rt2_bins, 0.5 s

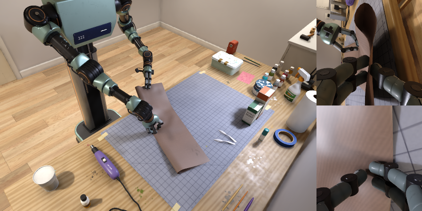R 606 20 19, 0 40 -92, -37 -85 -37, 3, tips 0 -12 146, 12 8 146, -12 10 147. L 355 182 82, 68 -64 -36, -36 14 -92, 0, tips 0 8 147, 12 -7 148, -12 -7 148. Camera 1114 -515 916, -49 52 -70, 70 71 4

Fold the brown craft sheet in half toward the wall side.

0 128 128 128 128 127 128 238 128 128 128 128 129 128 128 128 128 153 117 186 143 165 128 255 128 128 128 128 128 128 128 128 128
